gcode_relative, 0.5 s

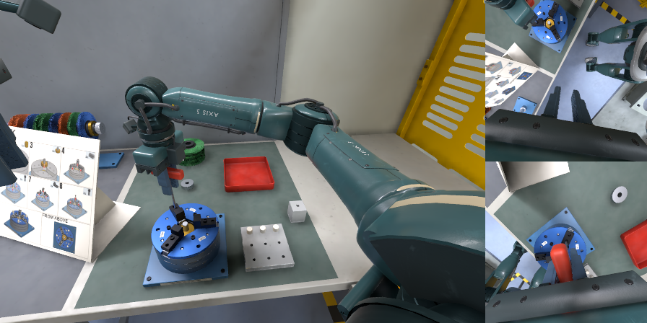R 514 -156 175, -1 0 -100, 59 -81 -1, 17. L 398 31 379, 0 0 -100, -96 27 0, 22. Base. Head -37 34. Camera 100 -53 514, 66 -50 -57, -60 -80 0

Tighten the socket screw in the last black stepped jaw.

T1 G91 G1 X-0.4 Y-0.6 Z-0.2 A0.1 B0.2 C63.3 S0.0
